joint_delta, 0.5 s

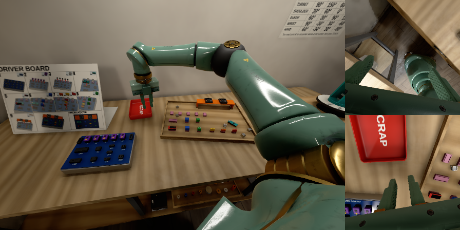R joints 120 34 -108 76 -106 103 22, 606 -233 103, 0 1 -100, -27 -96 -1, 23. L joints 146 64 -108 103 163 -136 90, 452 359 237, 0 0 -100, 0 -100 0, 110. Torso joints 232. Base. Head -38 40. Camera 180 -52 415, 61 -47 -64, -61 -79 0

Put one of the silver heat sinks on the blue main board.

R501633450467488481260500 B500500500
